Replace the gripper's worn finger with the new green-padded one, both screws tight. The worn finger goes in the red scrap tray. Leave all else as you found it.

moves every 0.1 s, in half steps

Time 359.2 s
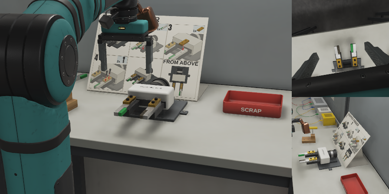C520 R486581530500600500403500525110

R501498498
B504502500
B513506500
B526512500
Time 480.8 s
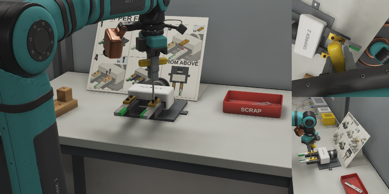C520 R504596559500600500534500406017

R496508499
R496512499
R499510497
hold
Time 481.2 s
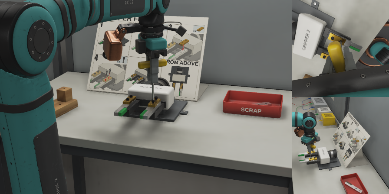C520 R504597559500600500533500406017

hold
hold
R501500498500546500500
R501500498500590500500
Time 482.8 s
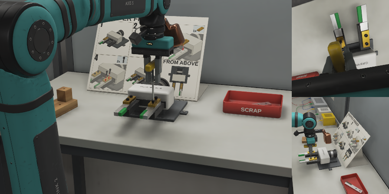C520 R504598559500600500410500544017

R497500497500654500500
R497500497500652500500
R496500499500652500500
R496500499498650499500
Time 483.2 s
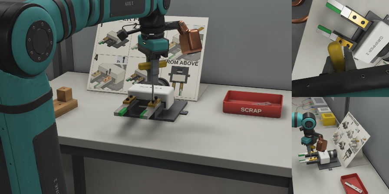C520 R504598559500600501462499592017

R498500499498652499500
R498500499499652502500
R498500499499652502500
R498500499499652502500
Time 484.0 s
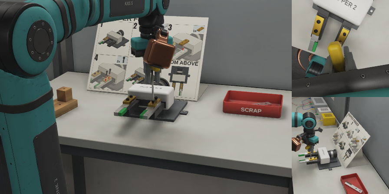C520 R503598559501600500597499523017

R498492499499606502500
R498486499501562503500
hold
R498486499
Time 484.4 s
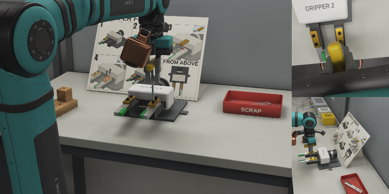C520 R503597559500600500597500477017

hold
hold
hold
hold
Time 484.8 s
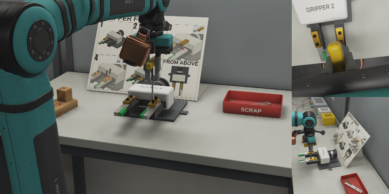C520 R503596559500600500597500477017

R499498497500454500500
R499498496500408500500
R499498496500370500500
R499498496501354498500
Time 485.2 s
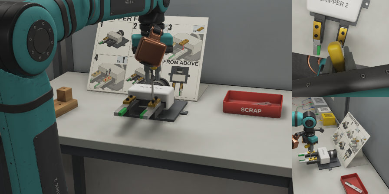C520 R503596559499600500598501522017

R499498497501350498500
R499498497501348498500
R499498497500346500500
R499498497500346500500
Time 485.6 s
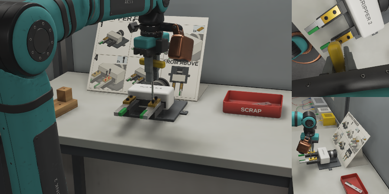C520 R503596559500600500551500586017

R501496498500346500500
R501496498502346501500
R501496498502346501500
R501498496502346501500
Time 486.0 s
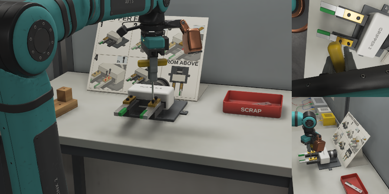C520 R504596559500600500471500596017

R501498496502348501500
R501498498502348501500
R501498498500346500500
R500498500500346500500
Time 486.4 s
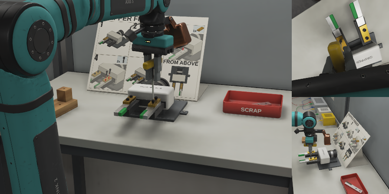C520 R504596559500600500410500544017

R498498499500346500500
R498498499502346501500
R498498499502346501500
R501496498502346501500
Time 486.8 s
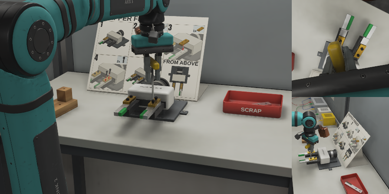C520 R504596559500600500407500464017

R500496500500346500500
R500498500500346500500
R498498499500346500500
R498498499500346500500
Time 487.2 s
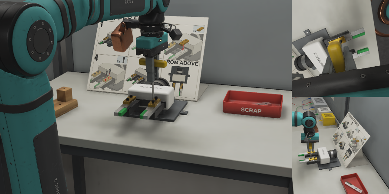C520 R504596559500600501463501407017

R498498499498348499500
R498498499498354499500
R498506499498392499500
R499510497
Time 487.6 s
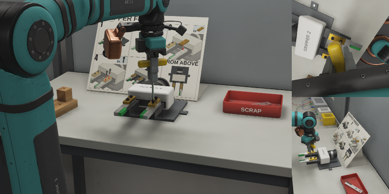C520 R504597559500600500533500406017

R499510497
hold
hold
hold
hold
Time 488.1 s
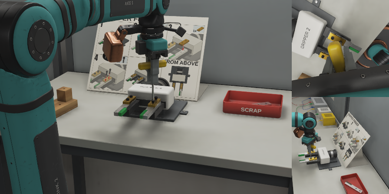C520 R504598559500600500539500408017

R501500498500546500500
R501500498500592500500
R501500498502630501500
R501500498502646501500
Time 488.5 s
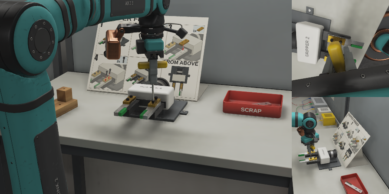C520 R504598559500600499505499400017

R501500498502652501500
R499500497500654500500
R499500497501654498500
R499500497501654498500
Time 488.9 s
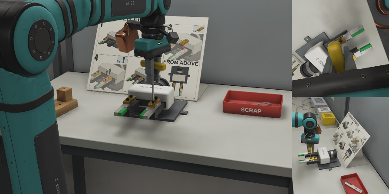C520 R504598559500600499431499428017

R499500496501654498500
R499500496501654498500
R499500497501654498500
R499500497501654498500
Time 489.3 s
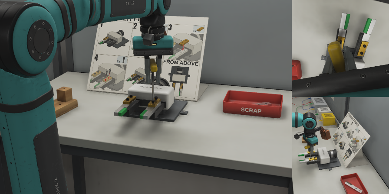C520 R504598559500600500400500502017

R497500497501652498500
R497500497500652500500
R497500497500652500500
R497500497500654500500
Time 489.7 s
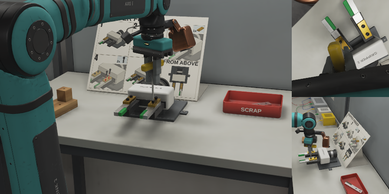C520 R504598559500600501433500574017

R499500497498654499500
R498500499498654499500
R498500499497654501500
R498500499497654501500
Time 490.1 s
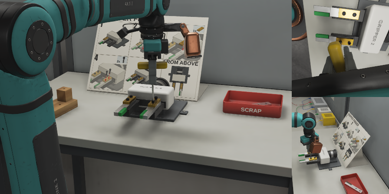C520 R504598559500600500509500600017

R498500499500654500500
R498500499500654500500
R498500499500654500500
R498500499499654502500
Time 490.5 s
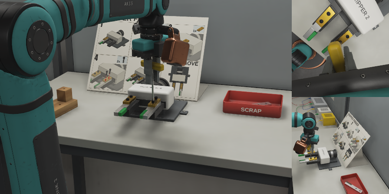C520 R503598559501600500580499561017

R498500499499654502500
R498498499499646502500
R498492499499608502500
R498486499
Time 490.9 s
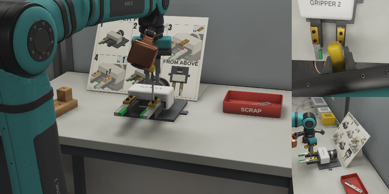C520 R503598559501600500599499488017

hold
R499486497
R499492497502502501500
hold
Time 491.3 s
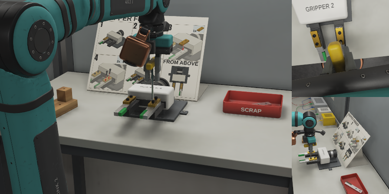C520 R503596559500600500597500477017

hold
hold
R501498498500454500500
R499498497500408500500
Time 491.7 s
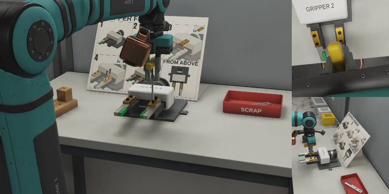C520 R503596559500600500598500480017

R499498497500370500500
R499498497501356498500
R499498497501350498500
R499498497501348498500
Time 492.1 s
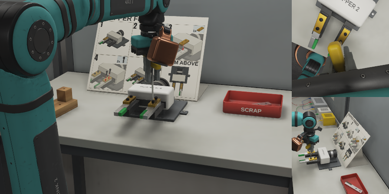C520 R503596559500600500587500550017

R499498497500346500500
R499498497500346500500
R501498498502346501500
R501496496502346501500
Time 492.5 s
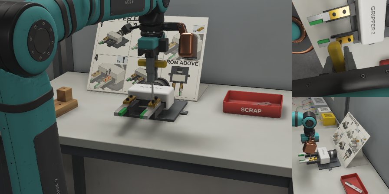C520 R503597559500600499522501597017

R501496496502346501500
R501496498502346501500
R501498498500346500500
R501498498500346500500
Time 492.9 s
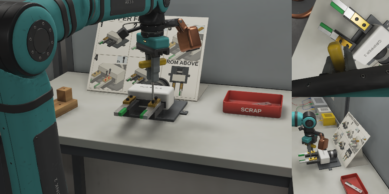C520 R504596559500600500444500583017

R501498498502346501500
R501498498502348501500
R500498500502348501500
R500498500500346500500
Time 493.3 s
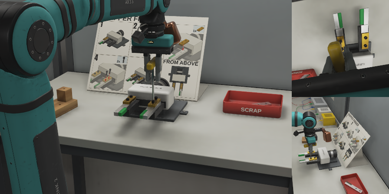C520 R504596559500600500401500515017

R498498499500346500500
R498498499500346500500
R498498499500346500500
R498496499499346502500
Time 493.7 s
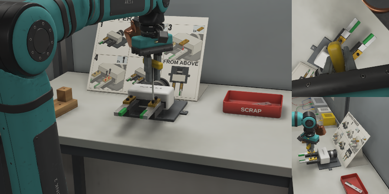C520 R504596559501600500422501437017

R500498500499346502500
R500498500499346502500
R498498499500346500500
R499498497500354500500
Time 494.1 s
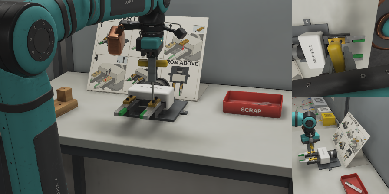C520 R504597559500600500493500400017

R499504497500392500500
R499510497
R498510499
hold
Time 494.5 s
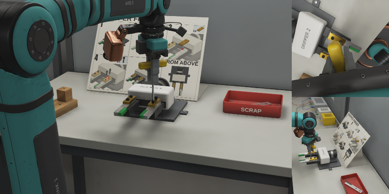C520 R504598559500600500538500408017

hold
R499500497
hold
hold
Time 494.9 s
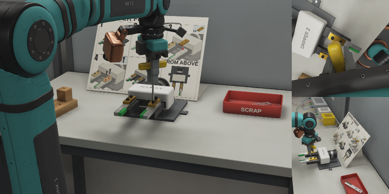C520 R504598559500600500539500408017

R501500498500546500500
R501500498500592500500
R501500498500630500500
R501500498500646500500
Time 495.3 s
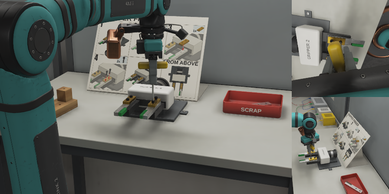C520 R504598559500600500495500400017

R499500497501652498500
R499500497501654498500
R499500497501654498500
R499500496503654499500
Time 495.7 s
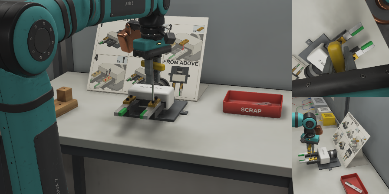C520 R504598559500600499424500435017

R499500496502654501500
R499500496500654500500
R499500497500654500500
R499500497498654499500
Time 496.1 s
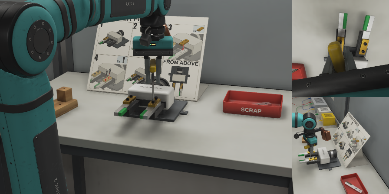C520 R504598559499600500401499512017

R499500497499654497500
R499500497499654497500
R497500497499654497500
R497500497501654498500
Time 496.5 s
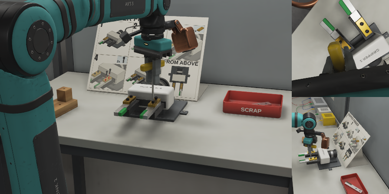C520 R504598559500600500441500581017

R497500497500654500500
R498500499500654500500
R498500499497654501500
R498500499497654501500
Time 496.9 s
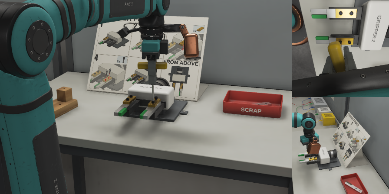C520 R503598559500600500520500598017

R498500499497654501500
R498500499500654500500
R498500499500652500500
R498500499500652500500
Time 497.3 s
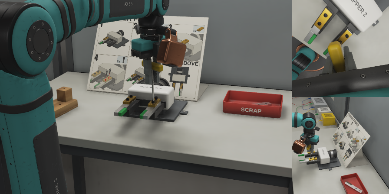C520 R503598559501600500585499552017

R498500499499654502500
R500498500499646502500
R500492500499608502500
R498486499
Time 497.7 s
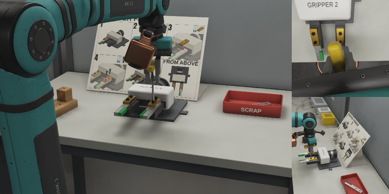C520 R503598559500600499599500483017

R499486497502526501500
R499486497
hold
hold
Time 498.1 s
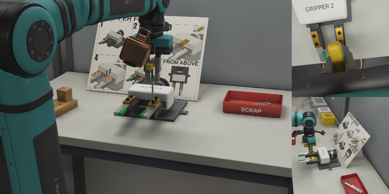C520 R503597559500600500597500477017

hold
R499498497500456500500
R499498497500412500500
R499498497500376500500
R499498497500362500500
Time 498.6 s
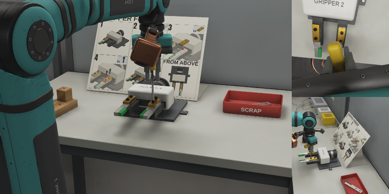C520 R503597559500600500600500502017

R499498497500358500500
R499498497500356500500
R499498497501354498500
R499498497501354498500
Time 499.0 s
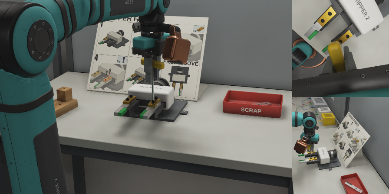C520 R503597559500600500564501577017

R499498497501354498500
R501496498500354500500
R501496498502354501500
R501498496502354501500
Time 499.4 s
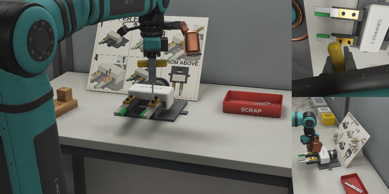C520 R504597559500600499491501600017

R501498496502354501500
R501498498500354500500
R501498498500354500500
R500498500500354500500
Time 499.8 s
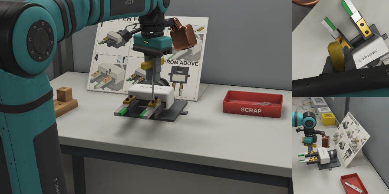C520 R504597559500600500423500564017

R499498497502354501500
R499496497502354501500
R500496500500354500500
R500498500500354500500
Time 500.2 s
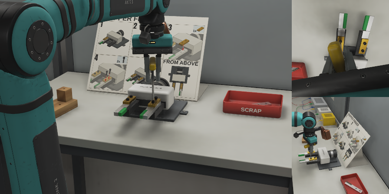C520 R504597559500600500400500492017

R500498500500354500500
R498500499499362502500
R499504497499398502500
R499510497500440500500
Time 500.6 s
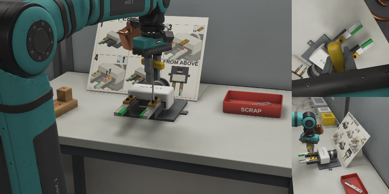C520 R504597559500600500432500427017

R501510498500474500500
hold
hold
hold
